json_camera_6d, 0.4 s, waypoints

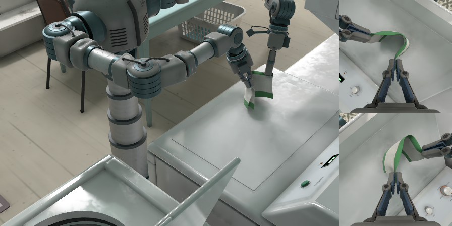R 272 -105 1538, 40 61 69, 89 -44 -13, 2. L 352 -150 1592, -16 94 29, 22 -25 94, 2. Base. Camera 1018, -3 -78 -63
{"right": {"position": [0.272, -0.105, 1.538], "rotation": [-0.223, -0.661, 0.716, 0.890, -0.437, -0.126], "gripper": 0.002}, "left": {"position": [0.352, -0.150, 1.592], "rotation": [-0.962, -0.212, 0.173, 0.224, -0.249, 0.942], "gripper": 0.002}, "base": [0.000, 0.000, 0.000]}

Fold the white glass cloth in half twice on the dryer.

{"right": {"position": [0.289, -0.115, 1.548], "rotation": [-0.452, -0.557, 0.697, 0.818, -0.571, 0.073], "gripper": 0.001}, "left": {"position": [0.342, -0.144, 1.581], "rotation": [-0.871, -0.301, 0.388, 0.459, -0.217, 0.862], "gripper": 0.000}, "base": [0.000, 0.000, 0.000]}
